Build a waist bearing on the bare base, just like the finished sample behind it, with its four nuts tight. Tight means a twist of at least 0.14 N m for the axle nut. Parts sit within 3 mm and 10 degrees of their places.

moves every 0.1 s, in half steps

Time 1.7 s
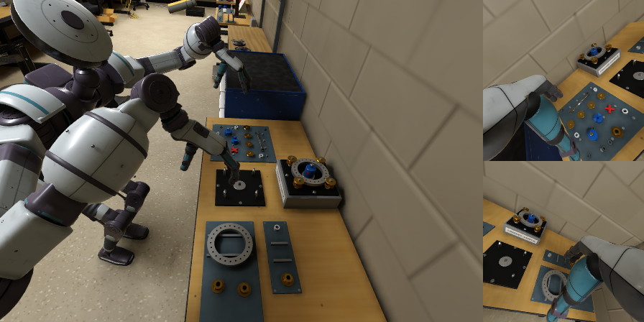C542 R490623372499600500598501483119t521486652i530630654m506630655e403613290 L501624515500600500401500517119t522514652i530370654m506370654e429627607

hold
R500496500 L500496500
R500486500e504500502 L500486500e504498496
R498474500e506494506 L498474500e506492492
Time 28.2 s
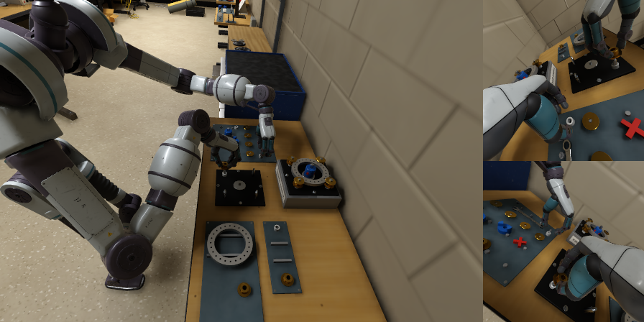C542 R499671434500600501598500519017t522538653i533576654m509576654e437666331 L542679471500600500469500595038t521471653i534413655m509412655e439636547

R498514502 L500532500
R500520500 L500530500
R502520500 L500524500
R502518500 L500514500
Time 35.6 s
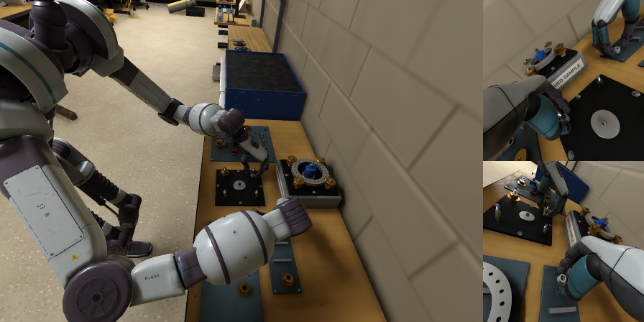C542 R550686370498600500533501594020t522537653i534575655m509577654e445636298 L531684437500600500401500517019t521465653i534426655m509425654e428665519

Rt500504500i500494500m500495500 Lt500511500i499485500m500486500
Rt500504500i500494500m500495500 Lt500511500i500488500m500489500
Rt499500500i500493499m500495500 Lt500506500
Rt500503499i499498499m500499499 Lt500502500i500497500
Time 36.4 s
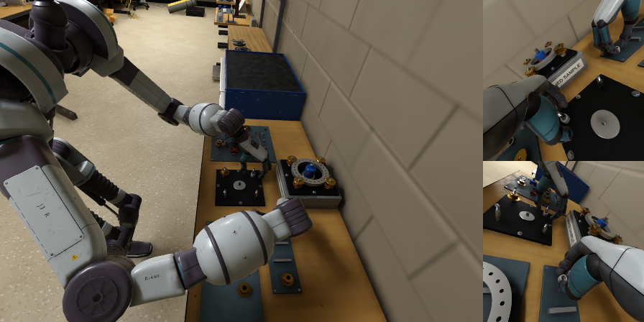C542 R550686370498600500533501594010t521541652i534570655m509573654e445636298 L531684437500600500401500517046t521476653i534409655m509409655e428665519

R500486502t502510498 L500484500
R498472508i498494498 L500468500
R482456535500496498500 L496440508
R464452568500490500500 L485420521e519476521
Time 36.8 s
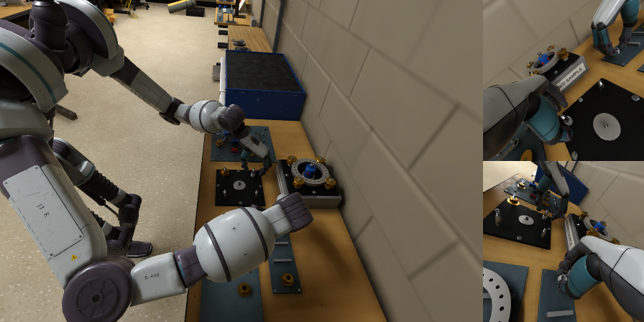C542 R549681372499600500533500594010t521541653i533570655m509572654e446635297 L531678437500600500401500517046t521475653i534409655m509409655e430663520

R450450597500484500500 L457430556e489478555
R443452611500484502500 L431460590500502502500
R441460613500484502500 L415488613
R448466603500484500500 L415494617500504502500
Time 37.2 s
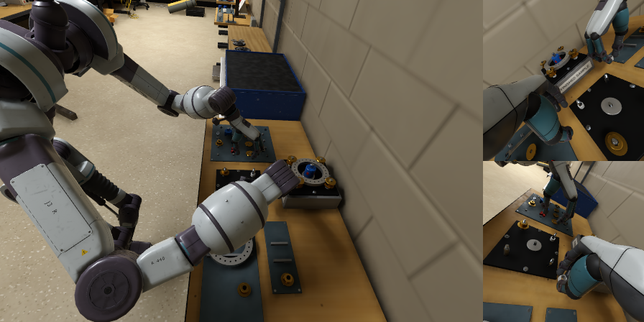C542 R538671394499600499522501598010t521541653i533570655m509572654e450636302 L519668453501600500401501517046t521475653i534409655m509409655e421660535

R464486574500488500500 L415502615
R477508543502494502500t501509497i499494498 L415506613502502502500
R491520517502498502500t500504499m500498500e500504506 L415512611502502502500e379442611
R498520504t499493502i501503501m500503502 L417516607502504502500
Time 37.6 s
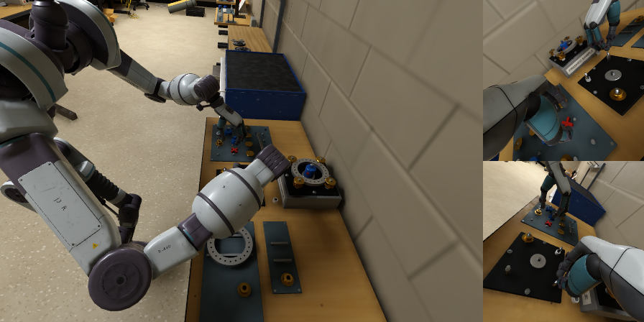C542 R533671405498600500517501599000t523550650i532565653m509568652e451638306 L502669476501600500402501519046t521475653i534409655m509409655e398652557

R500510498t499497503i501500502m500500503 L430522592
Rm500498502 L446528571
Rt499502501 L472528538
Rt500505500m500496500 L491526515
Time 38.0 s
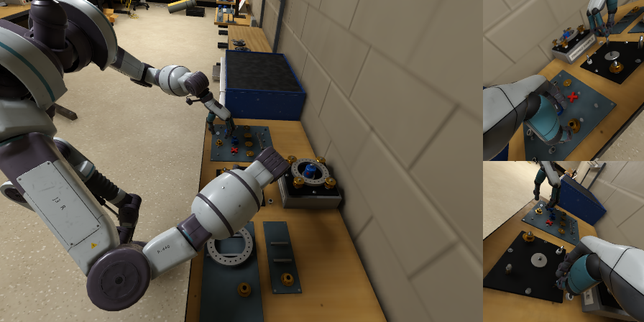C542 R532672405499600500517500599000t522546653i533565655m509566655e451637306 L490673491500600500402500521046t521475653i534409655m509409655e379641571

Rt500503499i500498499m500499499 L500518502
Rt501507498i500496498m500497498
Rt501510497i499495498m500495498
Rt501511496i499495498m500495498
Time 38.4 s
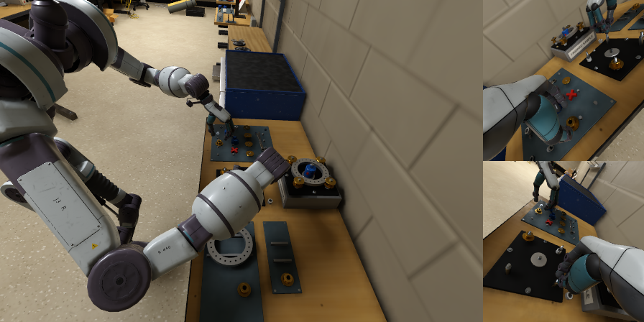C542 R533672404498600500517500599000t522551653i534563654m509564654e451637306 L490675491500600501402500520046t521475653i534409655m509409655e379641570

R506496498t501505498i499499499m500500499 L500494500
R516492497500502500500t500492500i501511501m500511500 L500488500
R537496492500504500500t500480501i501518501m500521501 L500492500
R557508487500506500500t499477501i502522501m501522501 L498508500
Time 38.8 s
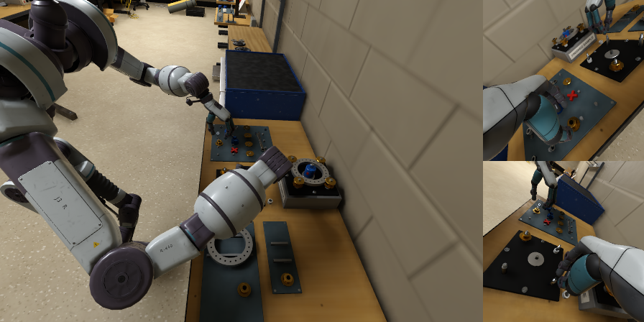C542 R536671404499600500518500598007t522545652i534572655m509573654e453637307 L490674491500600501402500520046t521475653i534409655m509409655e379640571

R563520486i499515500m500515501 L498514500
R557528489498504500500
R537528492498504498500t500498500
R514524497i500501500
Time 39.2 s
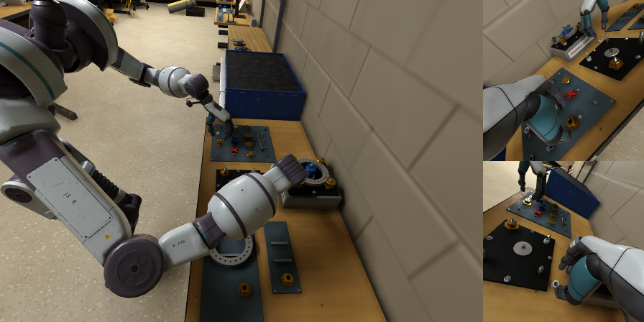C542 R547676401498600499521501598038t521529653i533587655m509588655e457636312 L490676491500600501402499520046t521475653i534409655m509409655e378641570

R502514498
R498506500
hold
hold
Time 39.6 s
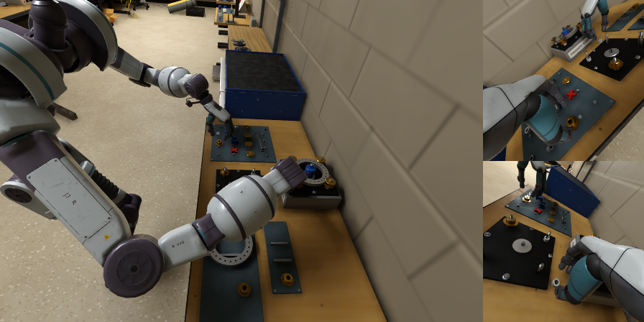C542 R547678401499600499521501598039t521529653i534587655m509588655e456637312 L490675491500600501402500520046t521475653i534409655m509409655e378641570

R500510500 L502510502
R500520500 L502520502
R500530500 L502530500498502500500
R502532500 L502532500
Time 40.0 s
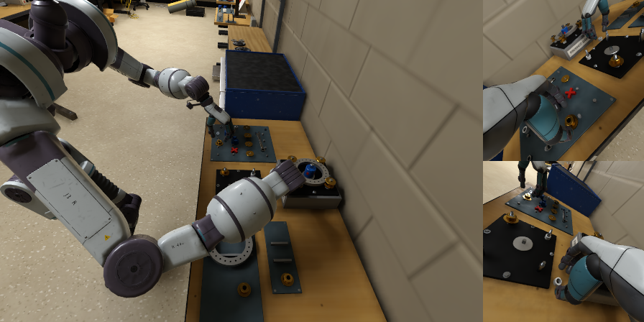C542 R547682401499600499521501598039t521529653i534587655m509588655e455638312 L490679492500600500402500521046t521475653i534409655m509409655e377642570

R500530500 L500530500
R500524500 L500524500
R500514500 L500516500
R500508500 L500508500
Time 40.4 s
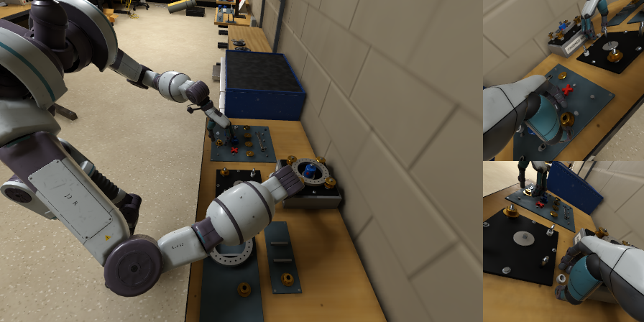C542 R547687401499600499521501598039t521529653i534587655m509588655e455640313 L490684491500600500402500521046t521475653i534409655m509409655e376643569

R500504502
hold
hold
R500502500500500502500
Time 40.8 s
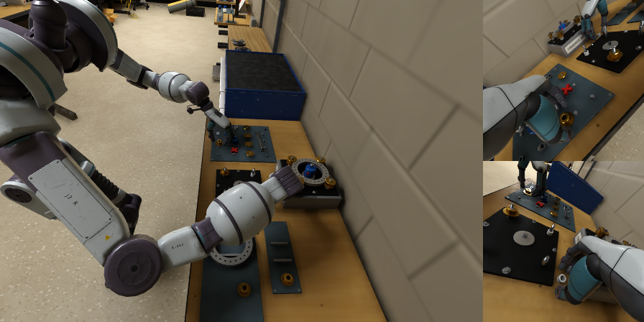C542 R547687401499600499521501598039t521529653i534587655m509588655e454640313 L490684491500600500402500521046t521475653i534409655m509409655e376643569

hold
Ri500501500
Rt500501500i500498500m500498500
Rt500505500i500495500m500495500
hold
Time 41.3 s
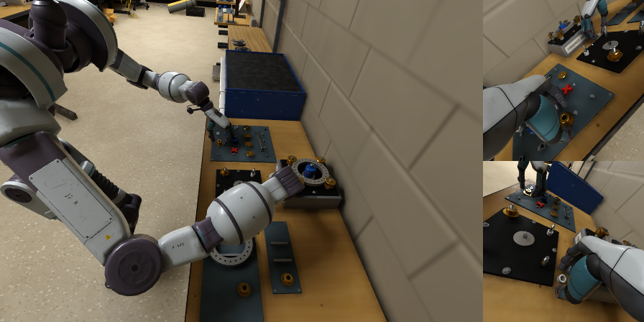C542 R547687401498600499521501598033t521531653i534585655m509585654e455640314 L490684492500600500402500521046t521475653i534409655m509409655e376643569

Ri500494500m500495500
Rt500503500i500494500m500495500
Rt500503500i500494500m500495500
Rt500503500i500494500m500495500
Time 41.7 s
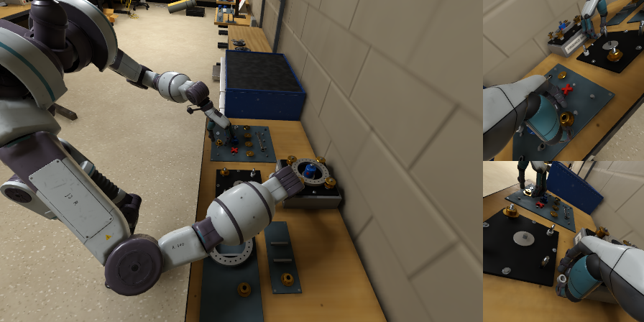C542 R547687402498600500521501598024t521535653i534579655m509579654e455640314 L490684492500600500402500521046t521475653i534409655m509409655e376643569

Rt500504500i500494500m500495500
R500502498t500504500i500493499m500495500
Rt500504500i500493499m500495500
Rt500504500i500493500m500495500
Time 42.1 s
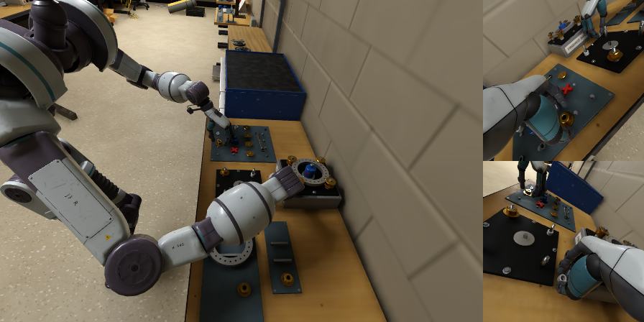C542 R547687401498600499521501598013t521539653i534572655m509573655e455640314 L490684492500600500402500521046t521475653i534409655m509409655e376643569

Rt500499500i499500500m500495500
Rt500502499i499499499m500499499
R500502500t501507498i499498498m500498498
Rt501512497i499495498m499497498
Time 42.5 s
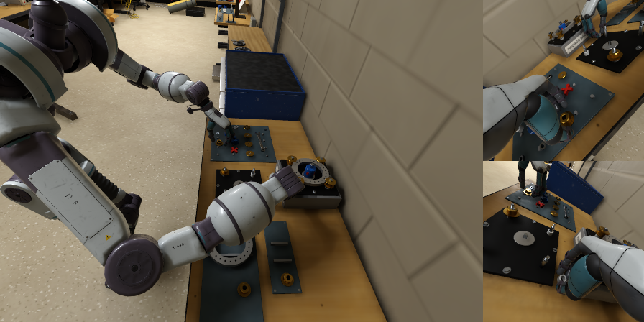C542 R547687401498600499521501598012t521539653i534571654m509571654e455640314 L490684491500600500402500521046t521475653i534409655m509409655e376643569

Rt501512497
R500498500
R500488500
R496472502i499494498m500496498
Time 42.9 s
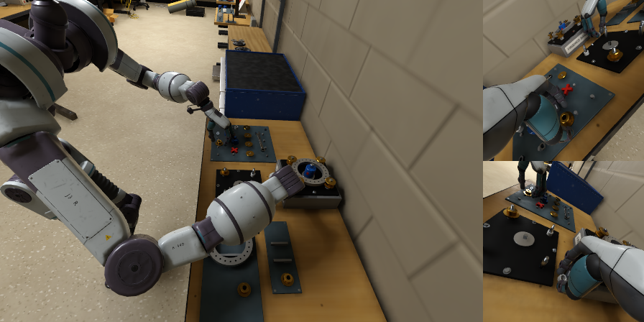C542 R547686401498600499521501598010t521541653i534571654m508571654e455640313 L490684492500600500402500521046t521475653i534409655m509409655e376643569

R480450505500498500500
R459434510500496500500
R443428511500494500500
R437436512500494500500
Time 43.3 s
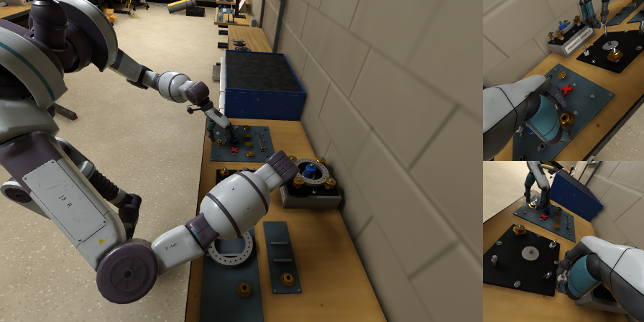C542 R539673403499600499518501598010t521541653i534571654m509571654e454637309 L490684492500600500402500521046t521475653i534409655m509409655e376643569

R451464509500494500500e489490475
R469494508502496502500 L500502500
R486514503
R496518502
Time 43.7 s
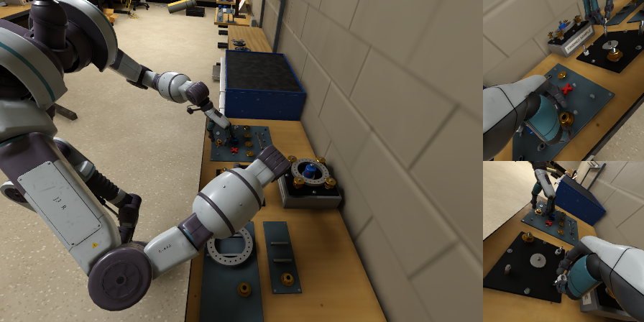C542 R533671404498600500516501599010t521541653i534571654m509571654e452637306 L490685492500600500402500521046t521475653i534409655m509409655e375643569

R500510500
hold
hold
hold
R498504500
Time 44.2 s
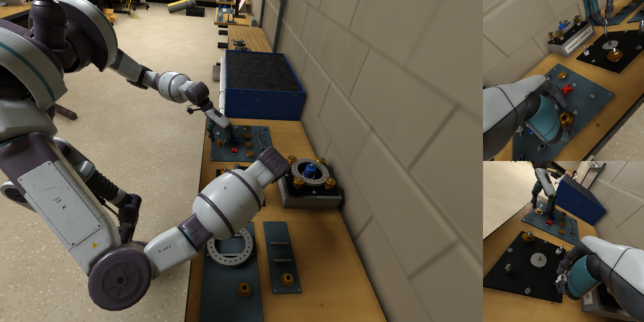C542 R533672405498600500516500599010t521541653i534571654m509571654e451637306 L490685492500600500402500521046t521475653i534409655m509409655e376643569

R498506500
R498510500
R500512500
R500522500
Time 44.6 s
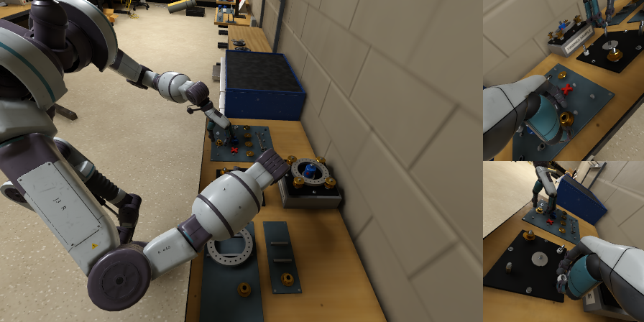C542 R532674405498600500516500599010t521541653i534571654m509571654e451638306 L490685492500600500402500521046t521475653i534409655m509409655e376643569

R500530500
R500538500
R500540500
R500534500
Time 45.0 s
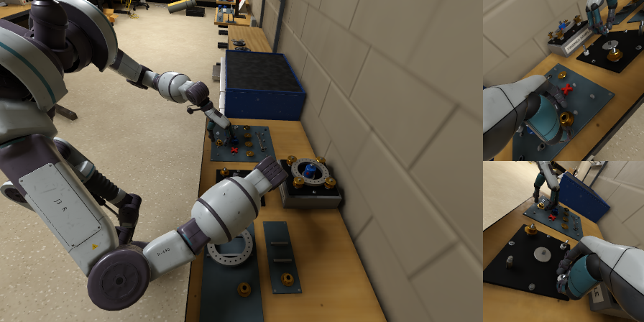C542 R532682405498600500516501599010t521541653i534571654m509571654e449640307 L490685492500600500402500521046t521475653i534409655m509409655e376643569

R500524500
R500516500
R500510500
hold
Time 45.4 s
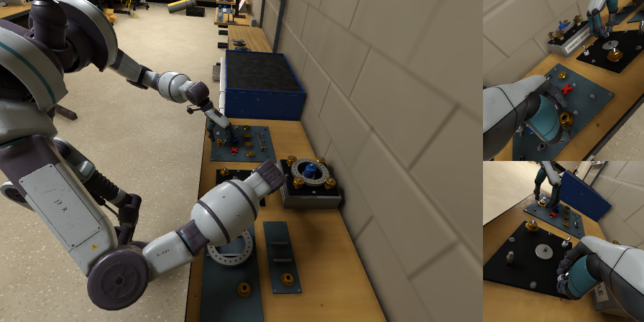C542 R532685404498600500516500599010t521541653i534571654m509571654e448642307 L490685492500600500402500521046t521475653i534409655m509409655e376643569

hold
Rt500505499i499497499m500498499 Lt500497500i500504500m500504500
Rt501500500i500500501m500499500 Lt500496500i500505500m500505500
Rt500499500i500501500m500501500 Lt500496500i500505500m500505500
Rt500499500 Lt500496500i500505500m500505500
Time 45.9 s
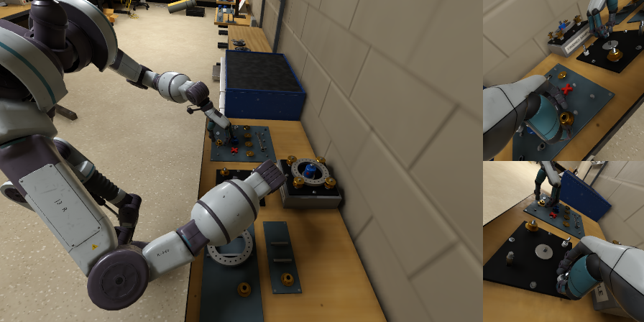C542 R532685405498600500516500599012t521539653i534572655m509571654e448642307 L490685492500600500402500521038t521472653i534413655m509413655e376643569

Ri500502500m500501500 Li500505500m500505500
Rt500499500i500502500m500502500 Lt500497500i500505500m500505500
Rt500495500i500506500m500506500 Lt500497500i500505500m500505500
Rt500489500i500513500m500513500 Lt500496500i500505500m500505500
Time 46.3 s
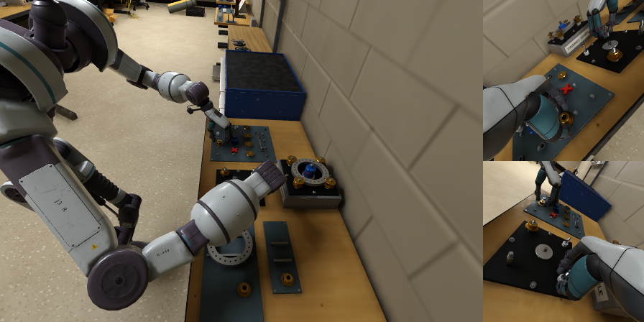C542 R532685404498600500516501599016t521538653i534574654m509574654e448642307 L490685492500600500402500521029t522469653i534419655m509419655e375643569

Rt500484500i500518499m500515500 Lt500496500i500505500m500505500
Rt500481500i499520499m500513501 Lt500496500i500505500m500501500
Rt500484499i499513499m500508500 Lt500501500i500506500m500499500
Rt500490500i500502501 Li500506500
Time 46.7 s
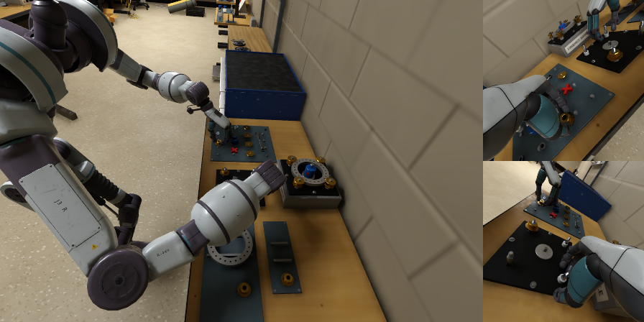C542 R532685404498600500516500599053t521519653i533595654m509589654e448642307 L490685492500600500402500521022t522466653i534425655m509421655e376643569

Rt500502500i501496501 Lt500497499i500501499m500502499
Rt500508501m501502501 Lt500492499i499501499m500504499
Rt500509501i500497500
Ri500498500 Lt501495499
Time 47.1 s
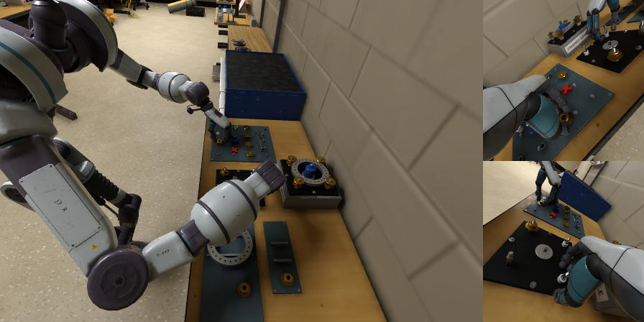C542 R532685405498600500516500599049t521522653i534592654m509591654e448642307 L490685492500600500402500521019t521464653i533425655m509424654e375643569

Lt501495499i500504499m500502499
Rm499500500 Lt501494499m500503499
R500494500 L500494500t501493499i500505499
R500480500 L500482500
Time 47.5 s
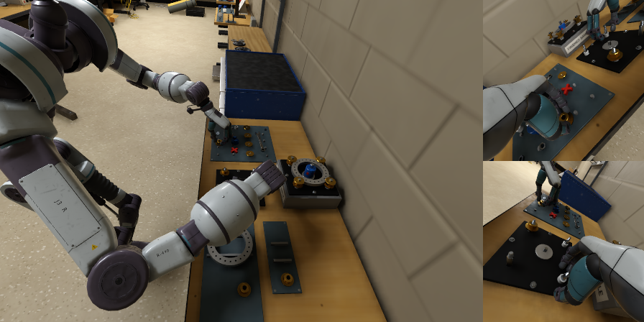C542 R532685404498600500516500599047t521524654i534591654m509591654e448642307 L490684492500600500402500521018t521463653i534426655m509424654e376643569

R502452494500502500500 L506464492t501492498i499506498m500504499
R503424486500506500500 L515446479
R513420455500518500500m501500500 L533444456500498500500
R523444411500534502500 L554452427t501490498m499505499
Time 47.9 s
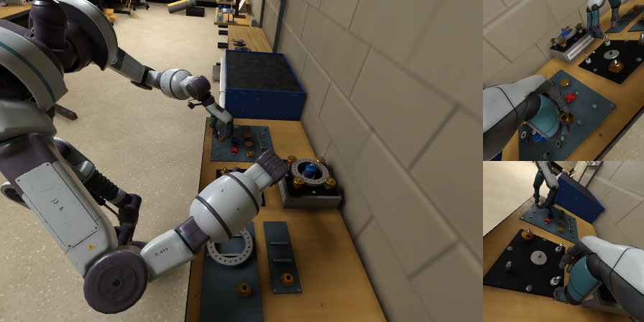C542 R533671401499600500522501598046t521525654i534591654m509591654e449637303 L493675488500600500402500521017t521463653i534427654m509425654e383645567

R533474376500548502500 L570466404502498500500t502488497i499506498m499505498
R538490364500554500500 L576472396502498500500m499506498
R538494364500554498500e446472429 L576476396500496500500
R534496366500552500500 L576478400
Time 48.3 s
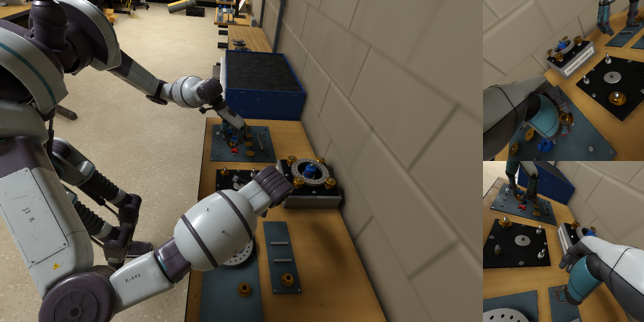C542 R541668375498600500555501584046t521525654i534591654m509591654e439632289 L508669467500600500402500519016t522463653i534427654m508425654e407656549

R534498366498552500500 L576482400
R536504366498554498500 L576484398500498498500
R536510366498554498500 L572492402
R536514366498554498500 L563498412500498500500
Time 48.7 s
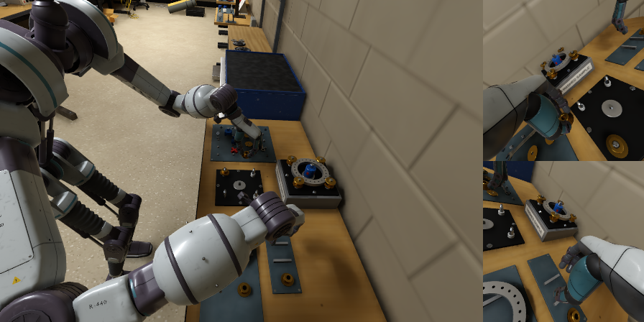C542 R548668347498600500582502557046t521525654i534591654m509591654e430627279 L524666447499600500402500517016t522463653i534427654m508425654e428660528

R531520382498548498500i500501500 L548508433500498500500
R526526405498538498500 L528518462500498498500
R516530439498526498500 L513524485
R508528472 L504522498
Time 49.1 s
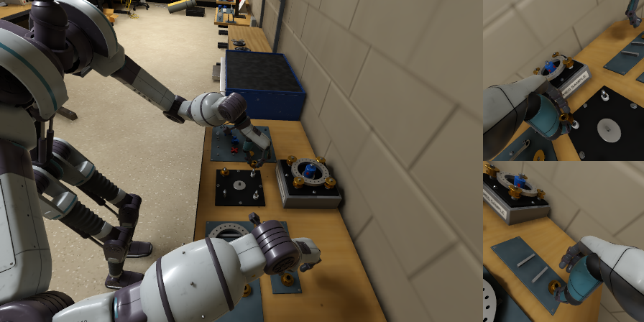C542 R553673326498600501595502532047t521525654i534591655m509591654e425627276 L531669437499600500401499516016t522463653i534427654m508425654e434661519

R502522494 L500516502
hold
hold
hold
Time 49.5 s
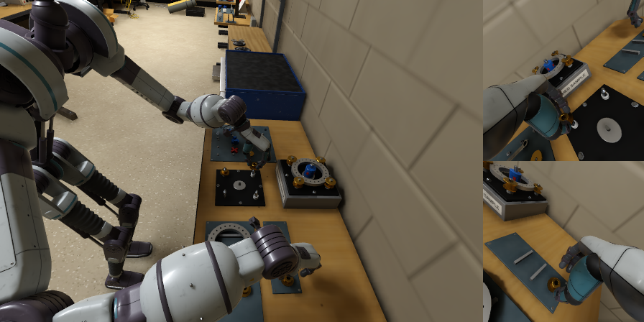C542 R554676326499600500595501531047t521525654i534591655m509591654e425628276 L531671437500600500401500516016t522463653i534427654m508425654e433661519

hold
R498512502 L498502498498500498500
R498522502500500502500 L498504496498500496500
R498532500 L498510498500498496500
R500532498 L500514500e494500506
